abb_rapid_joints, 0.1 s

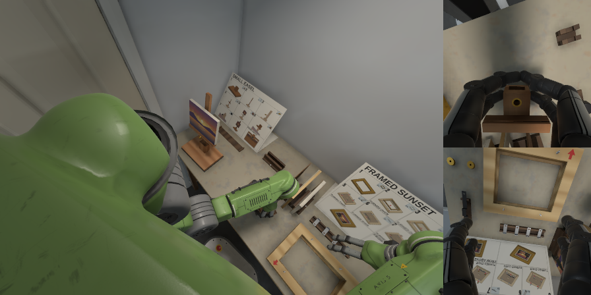R joints 13 -40 73 85 107 162 5, 375 -264 210, 0 0 -100, 0 100 0, 126, tips 18 -74 147, 18 74 147, -18 74 147, -18 -74 147. L joints -27 -28 65 52 135 126 43, 355 63 54, -18 10 -98, 50 87 0, 0, tips 19 9 140, 18 -2 138, -18 -26 146, -18 26 146. Torso joints 837. Base. Head 42 55. Camera 86 47 852, 42 38 -82, 66 -75 0
T_ROB_R: MoveAbsJ [12.7,-39.6,72.6,84.7,107.3,162.3,4.6], vmax, fine, tool0;
T_ROB_R: g_MoveTo 126.1;
T_ROB_R: Set_thumb [18.4,-73.8,146.7];
T_ROB_R: Set_index [18.4,73.6,146.7];
T_ROB_R: Set_middle [-18.4,73.6,146.7];
T_ROB_R: Set_ring [-18.4,-73.6,146.7];
T_ROB_L: MoveAbsJ [-26.7,-28.0,64.8,52.4,134.8,125.8,42.5], vmax, fine, tool0;
T_ROB_L: g_MoveTo 0.0;
T_ROB_L: Set_thumb [18.6,9.3,140.4];
T_ROB_L: Set_index [18.4,-1.7,138.0];
T_ROB_L: Set_middle [-18.4,-25.9,145.8];
T_ROB_L: Set_ring [-18.4,26.1,145.6];
Set_torso [836.6];
Set_base [0.0,0.0,0.0];
Set_head [41.6,55.3];

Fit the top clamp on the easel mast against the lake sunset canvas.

T_ROB_R: MoveAbsJ [12.7,-39.6,72.6,84.6,107.3,162.3,4.6], vmax, fine, tool0;
T_ROB_L: MoveAbsJ [-26.6,-29.2,67.5,52.6,132.9,128.9,40.5], vmax, fine, tool0;
T_ROB_L: g_MoveTo 0.1;
T_ROB_L: Set_thumb [18.6,2.2,136.5];
T_ROB_L: Set_index [18.4,7.6,132.9];
T_ROB_L: Set_middle [-18.4,11.8,128.0];
T_ROB_L: Set_ring [-18.4,-11.6,127.9];
Set_base [0.0,0.1,0.0];
